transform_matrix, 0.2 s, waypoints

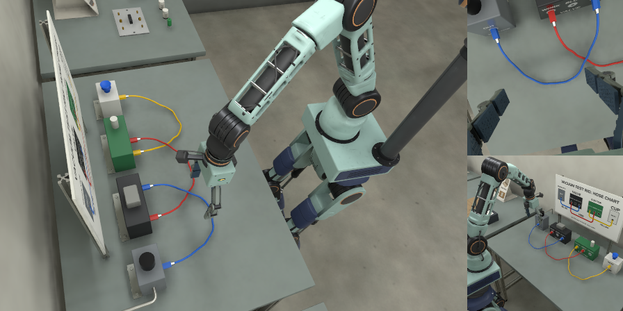R 516 170 219, 16 1 -99, 11 -99 0, 118. Camera 642 589 1061, -24 -52 -82, -96 24 13
matrix: 0.981 0.112 0.161 0.516 0.111 -0.994 0.015 0.170 0.162 0.003 -0.987 0.219; gripper: 0.118

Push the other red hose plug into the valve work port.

matrix: 0.983 0.113 0.146 0.494 0.112 -0.994 0.016 0.184 0.147 0.001 -0.989 0.229; gripper: 0.138
